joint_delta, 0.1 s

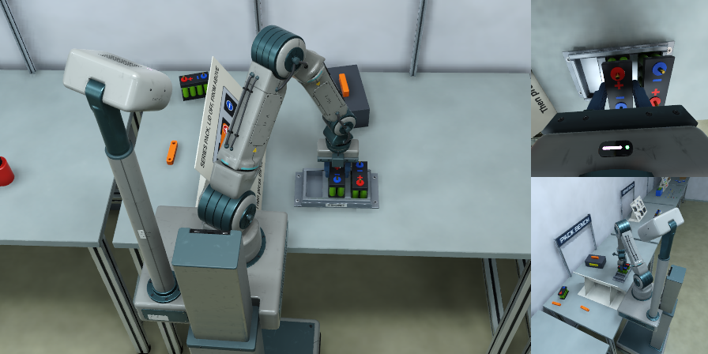R joints 27 33 -15 127 21 23 -61, 360 -253 82, -1 0 -100, 3 -100 0, 44. Torso joints 614. Base. Camera -894 -259 1660, 61 10 -79, 10 -99 -5

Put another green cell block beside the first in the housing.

R505504506501504493496486
